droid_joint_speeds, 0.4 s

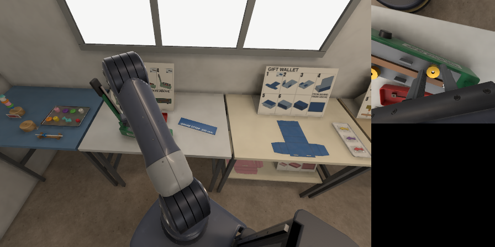R joints 22 57 76 0 47 7, 540 -195 834, 0 0 -100, 48 88 0, 32. Torso joints 530. Base. Camera -12 91 1551, 38 -51 -77, -80 -60 0

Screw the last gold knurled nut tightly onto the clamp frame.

[0.00, 0.01, -0.01, -0.01, 0.01, -2.06, 0.71, 0.000, 0.000, 0.000, 0.000]
